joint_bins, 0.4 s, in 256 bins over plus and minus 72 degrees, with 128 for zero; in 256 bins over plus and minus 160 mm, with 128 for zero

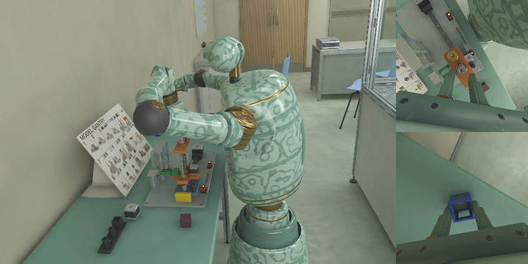R joints 109 53 -115 60 -102 87 27, 595 -482 31, 1 0 -100, -74 -67 0, 41. L joints 133 45 -86 131 -82 104 -80, 322 126 264, -14 -16 -98, -71 71 -1, 27. Torso joints 217. Base. Camera 51 1217 704, 17 -91 -37, -99 -15 -8

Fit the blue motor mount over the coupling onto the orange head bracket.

136 130 122 136 129 129 132 76 130 136 121 126 125 129 126 134 126 128 128 128
